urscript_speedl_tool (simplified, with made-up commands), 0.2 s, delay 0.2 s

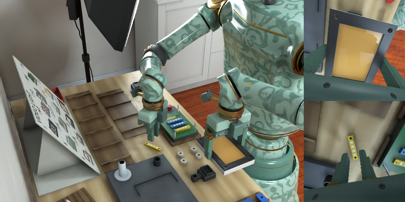R 1 770 913, 0 100 0, 53 0 85, 21. L 201 676 743, 0 100 -1, 90 0 44, 99. Base. Camera 825, 0 57 82, 100 1 0

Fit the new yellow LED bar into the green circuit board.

right: speedl(in_tool([0.005, 0.000, 0.066, 0.00, 0.00, 0.00]), a=5)
right: rq_move(207)
left: speedl(in_tool([0.000, 0.000, 0.000, 0.00, 0.00, 0.00]), a=5)
left: rq_move(54)
set_base([0.000, 0.000, 0.00])
